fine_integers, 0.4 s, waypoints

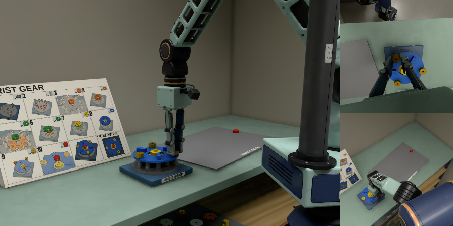R 284 357 89, -1 0 -100, -73 68 0, 24. Base. Camera -691 492 386, 97 -12 -19, -12 -99 0
28446,35679,8937,12574,-28738,-31,2446,0,0,0

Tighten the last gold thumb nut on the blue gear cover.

28431,35673,8840,12390,-28836,-33,3863,-22,0,1
